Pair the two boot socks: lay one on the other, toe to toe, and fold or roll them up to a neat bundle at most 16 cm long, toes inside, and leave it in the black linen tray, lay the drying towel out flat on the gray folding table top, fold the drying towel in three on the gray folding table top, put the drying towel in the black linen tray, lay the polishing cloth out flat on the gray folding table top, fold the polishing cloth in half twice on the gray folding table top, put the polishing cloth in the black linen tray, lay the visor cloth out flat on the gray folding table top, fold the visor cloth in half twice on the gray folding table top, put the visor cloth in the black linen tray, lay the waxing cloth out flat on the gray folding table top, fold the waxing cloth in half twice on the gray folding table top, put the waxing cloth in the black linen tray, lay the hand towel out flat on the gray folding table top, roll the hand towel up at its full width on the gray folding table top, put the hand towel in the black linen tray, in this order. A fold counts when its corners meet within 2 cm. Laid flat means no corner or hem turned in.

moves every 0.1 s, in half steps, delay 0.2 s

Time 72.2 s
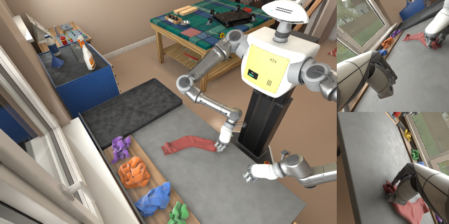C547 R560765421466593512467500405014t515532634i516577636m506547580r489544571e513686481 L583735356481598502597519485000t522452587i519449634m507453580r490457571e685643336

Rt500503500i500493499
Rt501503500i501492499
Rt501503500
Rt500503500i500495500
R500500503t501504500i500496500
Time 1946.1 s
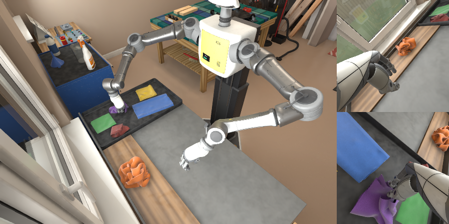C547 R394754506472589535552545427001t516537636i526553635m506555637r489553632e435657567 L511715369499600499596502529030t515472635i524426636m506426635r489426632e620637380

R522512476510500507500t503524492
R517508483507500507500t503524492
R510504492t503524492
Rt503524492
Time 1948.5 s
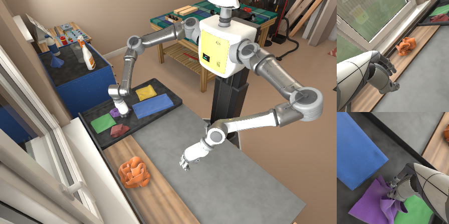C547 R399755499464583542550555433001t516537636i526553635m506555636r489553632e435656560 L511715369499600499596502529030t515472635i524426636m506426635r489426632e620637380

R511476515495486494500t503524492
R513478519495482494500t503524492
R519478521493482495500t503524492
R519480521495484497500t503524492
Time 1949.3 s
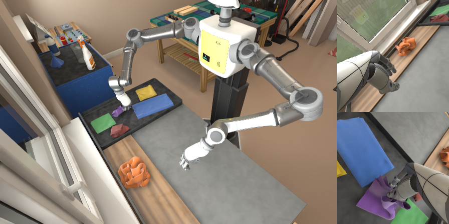C547 R404746505463589529566546441000t516537636i526553635m506555636r489553632e433649572 L511715369499600499596502529030t515472635i524426636m506426635r489426632e620637380

R502500501t503524492
Rt503524492
Rt503524492
Rt503524492
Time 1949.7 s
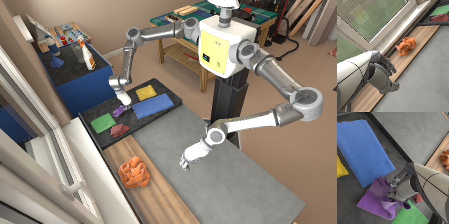C547 R404746505464589527568545442000t516537636i526553635m506555637r489553632e433649573 L511715369499600499596502529030t515472635i524426636m506426635r489426632e620637380

Rt503524492
Rt503524492
Rt503524492
Rt503524492
Rt503524492
Rt503524492
Rt503524492
Rt503524492
Rt503524492
Rt503524492
Rt503524492
Rt503524492
Rt503524492
Rt503524492
Rt503524492
Rt503524492
Rt503524492
Rt503524492
Rt503524492
R503504502502500501500t503524492
R505510503503500502500t503524492
R505516503504500505500t503524492
R506520502504500505500t503524492
R504522501504502505500t503524492
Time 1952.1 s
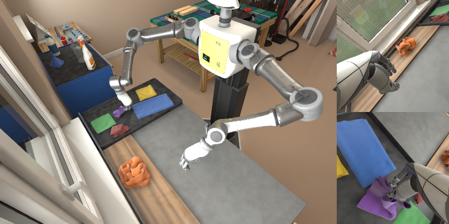C547 R405747505463588529567547443000t516537636i526553635m506555637r489553632e433649573 L511715369499600499596502529030t515472635i524426636m506426635r489426632e620637380

R501520498504504505500t503524492
R496518495504508505500t503524492
R493516493504508505500t503524492
R489514492504510505500t503524492
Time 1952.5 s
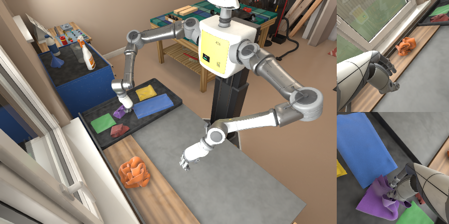C547 R405752505460586532564551443000t516537636i526553635m506555636r489553632e434652570 L511715369499600499596502529030t515472635i524426636m506426635r489426632e620637380

R488514489504510505500t503524492
R488512489502510504500t503524492
R488512489502510504500t503524492
R488510489502512504500t503524492
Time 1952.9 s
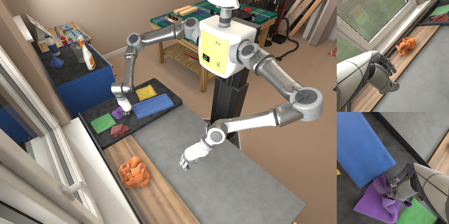C547 R402755503460584538558555440000t516537636i526553635m506555636r489553632e434655566 L511715369499600499596502529030t515472635i524426636m506426635r489426632e620637380

R489510488503512502500t503524492
R489508488502512501500t503524492
R489508488500510503500t503524492
R491506491499508502500t503524492
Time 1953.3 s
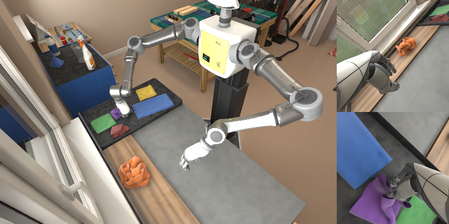C547 R400758500462582543552557437000t516537636i526553635m506555636r489553632e435658560 L511715369499600499596502529030t515472635i524426636m506426635r489426632e620637380

R495504494500506500500t503524492
Rt503524492
Rt503524492
R500498503499500502500t503524492
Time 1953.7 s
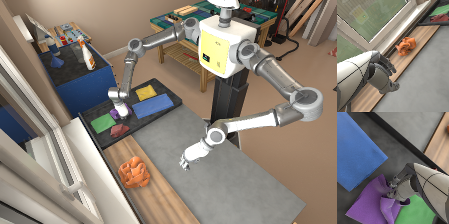C547 R398759498465582546548558434000t516537636i526553635m506554636r489552632e436660556 L511715369499600499596502529030t515472635i524426636m506426635r489426632e620637380

Rt503524492
Rt503524492
Rt503524492
Rt503524492
Rt503524492
Rt503524492
Rt503524492
Rt503524492
Rt503524492
Rt503524492
Rt503524492
Rt503523492i496490496m500493496r500500499
R503496500498500499500t501513495i498499499m500501498r500506500
R505492496497500498500t500499498i500512501m500512499r500518502
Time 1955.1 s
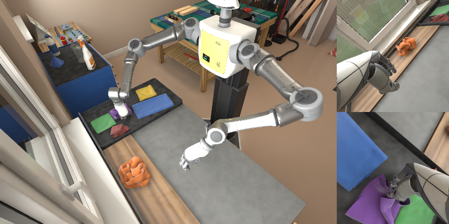C547 R398759498464582545548558434000t516537636i526553635m506554636r489552632e436660556 L511715369499600499596502529030t515472635i524426636m506426635r489426632e620637380

R506490495492500494500t499491498i500519501m500515499r500520500
R507490493487500491500t498488499i500520499m500515499r500515500e499498504
R509492494482500487500t498490500i499513499m500510500r500507498
R506492495482500487500t499497500i499505499
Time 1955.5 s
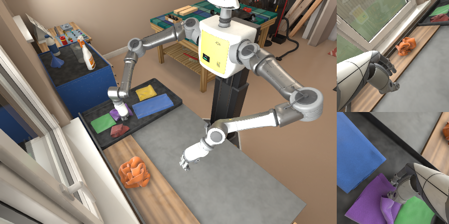C547 R399758496467585542549553431016t516534634i526566636m506567635r489570632e436660557 L511715368499600499596502529030t515472635i524426636m506426635r489426632e620637380

R507496497482500487500
R506498499482500487500
R504500501480500486500
R501500498480502486500
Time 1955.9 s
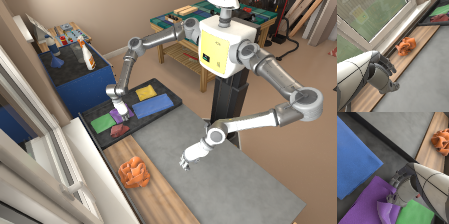C547 R401758494475592531554540426030t515528634i525574635m506574635r489574631e435660561 L511715369499600499596502529030t515472635i524426636m506426635r489426632e620637380

R503502500482502487500
R504500498482500487500
R506502499482500487500
R503502500479500488500
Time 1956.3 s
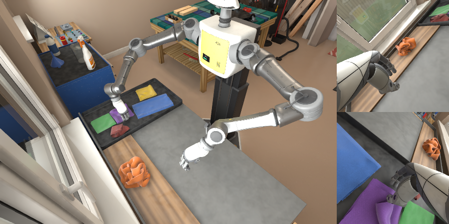C547 R401758493484597518556524421030t515528634i524574635m506574635r489574631e436663565 L511715369499600499596502529030t515472635i524426636m506426635r489426632e620637380

R503506502482500487500
R503506502484500489500
R503506502485500490500
R502502501490500493500
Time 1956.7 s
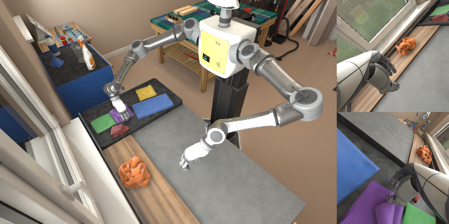C547 R402760492494600505558508419030t515528634i524574635m506574635r489574631e437668567 L511715369499600499596502529030t515472635i524426636m506426635r489426632e620637380

R502502501495500497500
hold
hold
R500496503497504500500e499496494
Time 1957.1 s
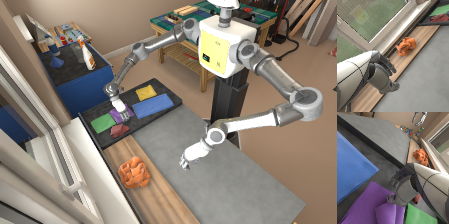C547 R403761492498600499558500419030t515528634i524574635m506574635r489574631e438672567 L511715369499600499596502529030t515472635i524426636m506426635r489426632e620637380

R499494504494510498500
R498494503489516495500
R499496504486518492500
R499496504484520491500
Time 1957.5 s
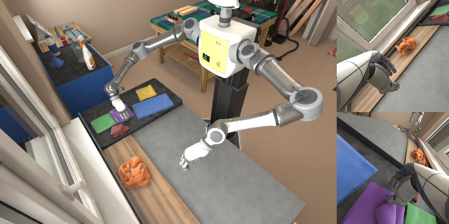C547 R402760492499600496554497416030t515528634i524574635m506574635r489574631e438671568 L511715369499600499596502529030t515472635i524426636m506426635r489426632e620637380

R497496505483520493500
R497496505483520493500
R498496503483522493500
R499498504485522494500
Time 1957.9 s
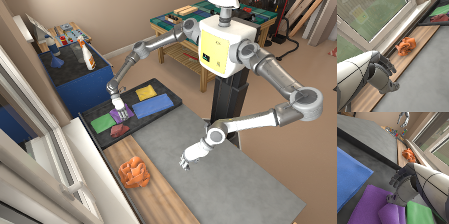C547 R402760491503599484541484410030t515528634i524574635m506574635r489574631e439673574 L511715369499600499596502529030t515472635i524426636m506426635r489426632e620637380

R498498506483522496500
R495496507483522496500
R495498511483522496500
R495498511484522499500
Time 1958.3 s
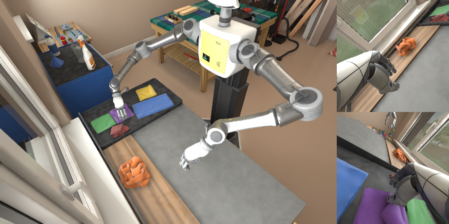C547 R401760491504596473525472407030t515528634i524574635m506574635r489574631e441677582 L511715369499600499596502529030t515472635i524426636m506426635r489426632e620637380

R495500511484522499500e513516526
R493500510484522499500
R490500510484520499500
R490502508488516499500
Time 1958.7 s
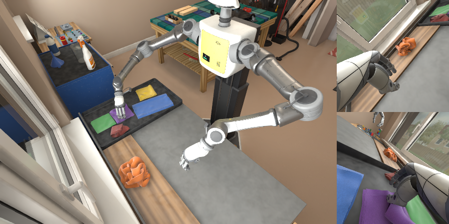C547 R400760493501592462510462408030t515528634i524574635m506574635r489574631e444680589 L511715369499600499596502529030t515472635i524426636m506426635r489426632e620637380

R485500504493514500500
R480498501494512501500
R481500499494510501500
R482498495497508500500
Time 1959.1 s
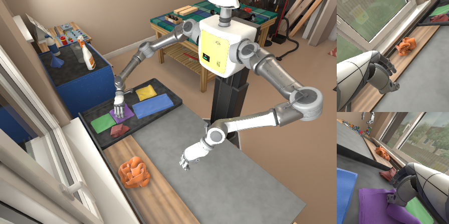C547 R396760493497589455498455411030t515528634i524574635m506574635r489574631e447683593 L511715369499600499596502529030t515472635i524426636m506426635r489426632e620637380

R484496491
R484496489
R484496489
R483496486
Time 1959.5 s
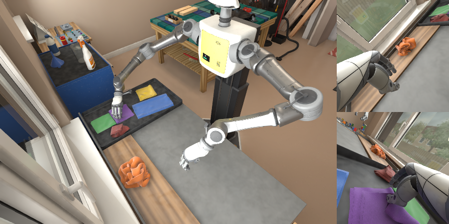C547 R392760492495589454495453412030t515528634i524574635m506574635r489574631e447685591 L511715369499600499596502529030t515472635i524426636m506426635r489426632e620637380

R485496482
R490498483
R494496481
R492494480
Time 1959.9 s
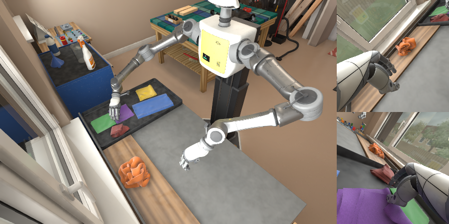C547 R388760488495589454495454412030t515528634i524574635m506574635r489574631e446686585 L511715369499600499596502529030t515472635i524426636m506426635r489426632e620637380

R494496481
R497498483e495498469
R498496489
hold
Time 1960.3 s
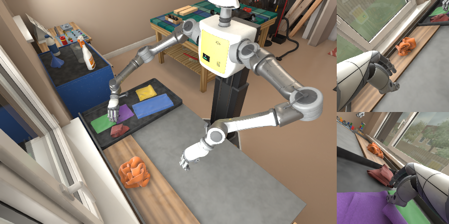C547 R387759484495589454495454412030t515528634i524574635m506574635r489574631e446686580 L511715369499600499596502529030t515472635i524426636m506426635r489426632e620637380

hold
R502498501
hold
hold
hold
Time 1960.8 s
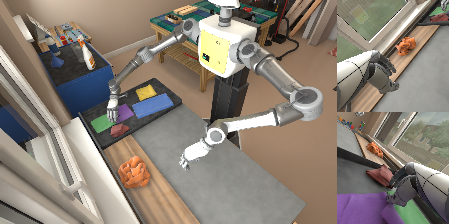C547 R386759482495589454495454412030t515528634i524574635m506574635r489574631e445685578 L511715369499600499596502529030t515472635i524426636m506426635r489426632e620637380

hold
hold
R502496501
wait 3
R503486500500502500500
R501474498503504500500
R501470498504504501500
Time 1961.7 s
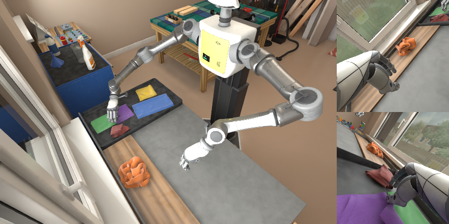C547 R386759482495589454494454412030t515528634i524574635m506574635r489574631e445685578 L511715369499600499596502529030t515472635i524426636m506426635r489426632e620637380

R503474500504504501500
R503482502
hold
R502498501
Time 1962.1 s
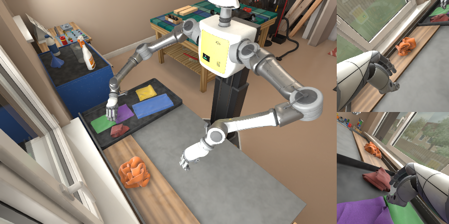C547 R386754482493590456492456411030t515528634i524574635m506574635r489574631e443681581 L511715369499600499596502529030t515472635i524426636m506426635r489426632e620637380

hold
R502498501501500498500t499497500i500503500m500503500r500503500
R502494501504504498500t499494500i500506500m500506500r500506500
R500492503510510497500t498491500i500509500m500509500r500509500
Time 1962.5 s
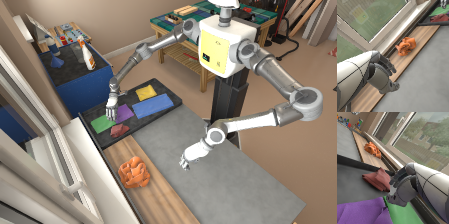C547 R386754482493590457492456410030t515528634i524574635m506574635r489575631e443680582 L511715369499600499596502529030t515472635i524426636m506426635r489426632e620637380

R500488503515516496500
R502488504521518495500
R502488504522520493500
R501490506522522493500
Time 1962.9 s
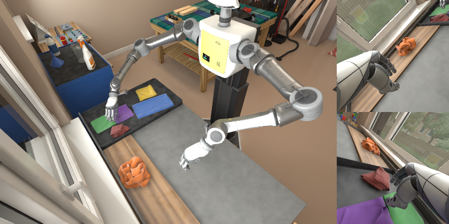C547 R386753482493593465483464408047t513519634i525583635m506583635r489583631e440673582 L511715369499600499596502529030t515472635i524426636m506426635r489426632e620637380

R500492507522522493500
R500492510523522494500
R498494510525522493500
R495492511525520493500
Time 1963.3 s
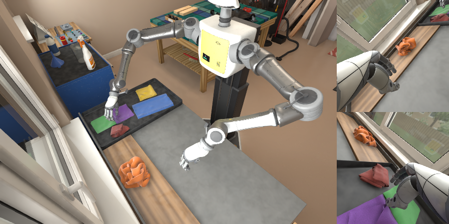C547 R387751484494598480467479408049t513518634i525584635m506583635r489584631e434650572 L511715369499600499596502529030t515472635i524426636m506426635r489426632e620637380

R496494512525520493500
R498496510524520490500
R498498510522520489500
R498500513522520486500
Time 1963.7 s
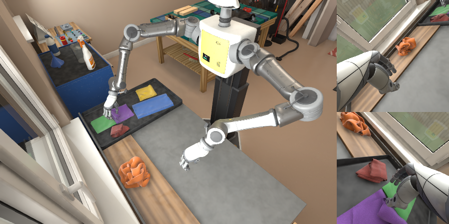C547 R385750487497600497452496412049t513518634i525584635m506583635r489584631e434632551 L511715369499600499596502529030t515472635i524426636m506426635r489426632e620637380

R499500516520520485500
R501504516520520485500e514506456
R501504516520520485500e508514471
R501506513520522485500e504522483
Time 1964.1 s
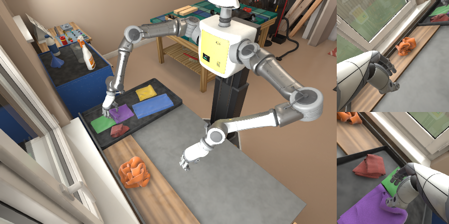C547 R385750491508599511440514421049t513518634i525584635m506584635r489584631e438628538 L511715368499600499596502529030t515472635i524426636m506426635r489426632e620637380

R500506510519522487500
R501506508516518487500e501530491
R503516507510510492500e497536505
R501524506504504498500
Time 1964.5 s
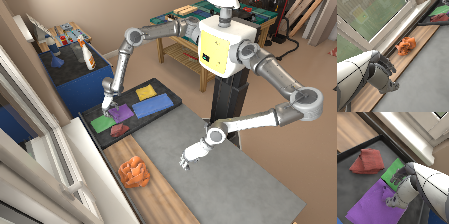C547 R385751493521595523431531434049t513518634i525584635m506584635r489584631e440630534 L511715369499600499596502529030t515472635i524426636m506426635r489426632e620637380

R502528504e496540509
R502522501
R505514503
hold
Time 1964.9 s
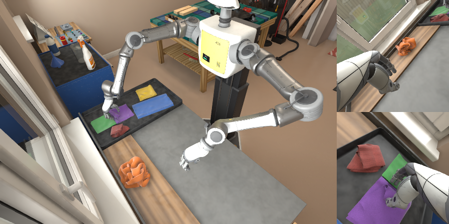C547 R385756494524594525430535438049t513518634i525584635m506584635r489584631e439636535 L511715369499600499596502529030t515472635i524426636m506426635r489426632e620637380

hold
hold
R504498505
R505498506e496506509
R510500510
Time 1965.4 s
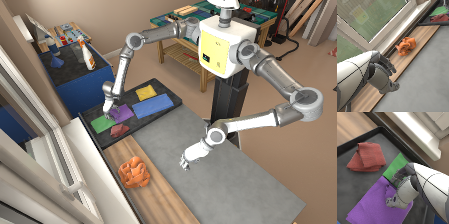C547 R386757494524594525430535438049t513518634i525584635m506584635r489584631e439637535 L512715368499600499596502529030t515472635i524426636m506426635r489426632e620637380

R514500512
R515500510e497500508
R515500510
R515500510
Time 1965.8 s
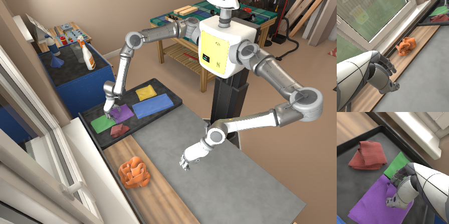C547 R387757495524594525430534438049t513518634i525584635m506584635r489584631e438636536 L511715369499600499596502529030t515472635i524426636m506426635r489426632e620638380

R516500511e497498508
R515500513
R514502512
R513502509e498504506
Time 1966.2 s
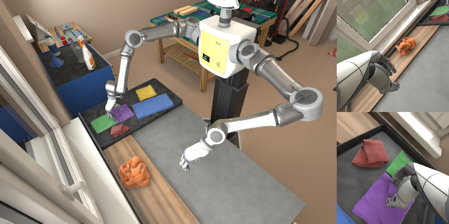C547 R390758497524594525430535438049t513518634i525584635m506584635r489584631e438633537 L511715369499600499596502529030t515472635i524426636m506426635r489426632e620637380

R510498507
R505496506
hold
hold
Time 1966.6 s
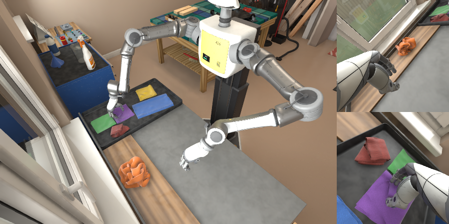C547 R392758498524594525430535438049t513518634i525584635m506583635r489584631e438632537 L511716369499600499596502529030t515472635i524426636m506426635r489426632e620637380

hold
hold
hold
R503500502
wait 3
R498498503498502503500t500497500i500503500m500503500r500503500e492510521
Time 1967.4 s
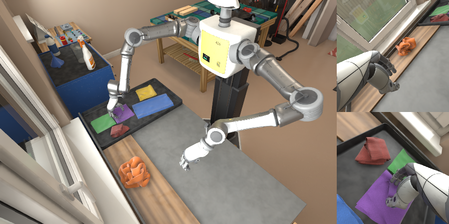C547 R392758499524594525430535438049t513518634i525584635m506583635r489584631e438631537 L511715369499600499596502529030t515472635i524426636m506426635r489426632e620637380

R500500500495506507500e489510541
R504500498491508509500
R512504496489508509500
R514502498489508509500
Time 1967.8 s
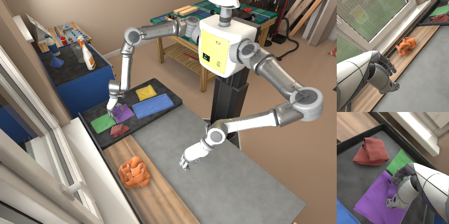C547 R391758498522595523427532439053t513516634i525586635m506586635r489586631e437632540 L511715368499600499596502529030t515472635i524426636m506426635r489426632e620637380

R509502501489512512500
R508502499488514514500e493558583
R507502497487514515500
R507500497489514516500
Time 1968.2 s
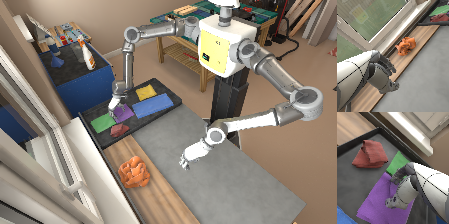C547 R392759497515598516421521443054t513516634i525586635m506586635r489587631e433638557 L511715369499600499596502529030t515472635i524426636m506426635r489426632e620637380

R508500499489514516500
R508504499490514515500
R508508499491512513500
R507508497492510511500
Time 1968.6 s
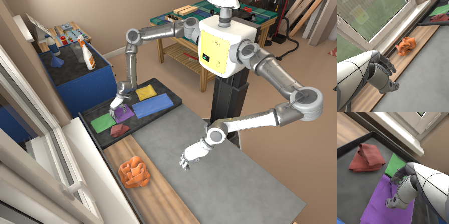C547 R393759495505600507414507450054t513516634i525586635m506586635r489587631e433648570 L511715369499600499596502529030t515472635i524426636m506426635r489426632e620637380

R504508501494506508500
R503508502
hold
hold
